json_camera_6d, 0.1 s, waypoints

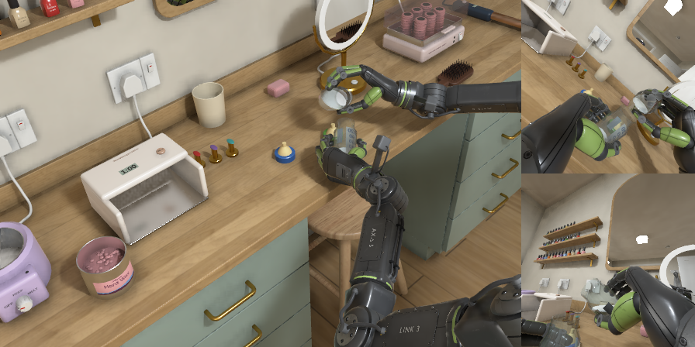R 171 -174 1240, -90 42 12, -43 -87 -23, 43, tips 17 15 124, 21 72 125, 4 73 126, -13 71 122, -28 66 109. L 188 -71 1231, 25 -48 84, 97 10 -23, 50, tips 15 -15 124, 21 -81 126, 4 -78 126, -12 -78 122, -28 -78 109. Camera 820, -8 -76 -65
{"right": {"position": [0.171, -0.174, 1.240], "rotation": [-0.011, 0.257, -0.966, -0.433, -0.872, -0.227], "gripper": 0.043, "thumb": [0.017, 0.015, 0.124], "index": [0.021, 0.072, 0.125], "middle": [0.004, 0.073, 0.126], "ring": [-0.013, 0.071, 0.122], "little": [-0.028, 0.066, 0.109]}, "left": {"position": [0.188, -0.071, 1.231], "rotation": [-0.028, -0.873, -0.487, 0.968, 0.098, -0.232], "gripper": 0.050, "thumb": [0.015, -0.015, 0.124], "index": [0.021, -0.081, 0.126], "middle": [0.004, -0.078, 0.126], "ring": [-0.012, -0.078, 0.122], "little": [-0.028, -0.078, 0.109]}}

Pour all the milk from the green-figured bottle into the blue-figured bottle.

{"right": {"position": [0.171, -0.171, 1.242], "rotation": [-0.028, 0.335, -0.942, -0.427, -0.856, -0.292], "gripper": 0.028, "thumb": [0.019, 0.055, 0.112], "index": [0.020, 0.050, 0.119], "middle": [0.004, 0.060, 0.122], "ring": [-0.012, 0.067, 0.121], "little": [-0.028, 0.066, 0.109]}, "left": {"position": [0.188, -0.072, 1.231], "rotation": [-0.025, -0.878, -0.478, 0.969, 0.097, -0.228], "gripper": 0.046, "thumb": [0.015, -0.014, 0.124], "index": [0.021, -0.071, 0.126], "middle": [0.004, -0.077, 0.126], "ring": [-0.013, -0.076, 0.121], "little": [-0.028, -0.070, 0.109]}}
